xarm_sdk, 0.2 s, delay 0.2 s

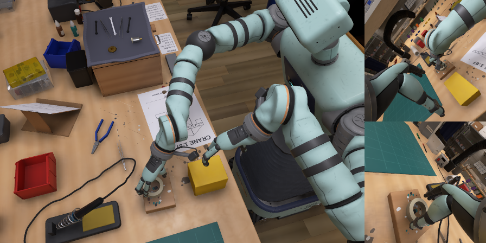R 669 141 812, -1 0 -100, 87 49 0, 68, tips 12 2 106, 18 81 106, 3 84 106. L 489 189 989, 0 0 -100, -100 0 0, 81, tips 13 10 103, 18 -89 104, 3 -90 105. Camera 669 472 1602, -14 -55 -83, -96 27 -1
right.set_servo_cartesian([668.6, 140.8, 812.5, -179.8, -0.4, 119.7])
right.set_gripper_position(713)
right.move_thumb(12.3, 2.2, 106.1)
right.move_index(17.7, 81.0, 106.4)
right.move_middle(3.2, 83.7, 105.8)
left.set_servo_cartesian([489.1, 189.4, 988.7, 179.8, -0.1, -90.0])
left.set_gripper_position(850)
left.move_thumb(12.7, 10.3, 103.3)
left.move_index(17.8, -89.1, 104.3)
left.move_middle(3.4, -89.6, 105.2)

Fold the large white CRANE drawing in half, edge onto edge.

right.set_servo_cartesian([626.7, 91.6, 839.8, -184.5, 2.5, 119.6])
right.set_gripper_position(848)
right.move_thumb(12.4, -7.0, 104.0)
right.move_index(17.7, 85.4, 105.0)
right.move_middle(3.2, 86.1, 104.8)
left.set_servo_cartesian([488.6, 189.1, 989.0, 179.9, 0.0, -90.0])
